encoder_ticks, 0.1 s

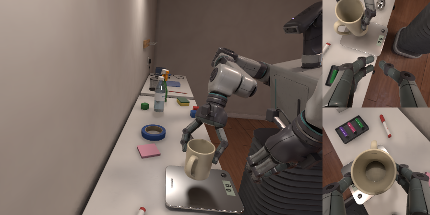R joints 120 -13 -97 78 88 -58 125, 581 325 128, 25 43 -87, 86 -50 0, 70, tips 0 -48 146, 12 40 147, -12 39 146. L joints 123 100 -84 122 118 -95 43, 466 452 172, 10 -39 -91, -97 -26 0, 10, tips 0 14 146, 12 -12 146, -12 -12 146. Torso joints 131. Camera 700 802 446, 1 -93 -37, -100 -4 8
3417,1899,948,2932,3052,1388,3472,70,0,-48,146,12,40,147,-12,39,146,3452,3184,1096,3437,3396,967,2536,10,0,14,146,12,-12,146,-12,-12,146,131

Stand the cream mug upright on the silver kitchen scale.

3392,1881,928,2919,3032,1411,3480,55,0,-20,142,12,19,143,-12,17,143,3452,3183,1095,3437,3395,968,2538,9,0,14,146,12,-13,147,-12,-13,147,131
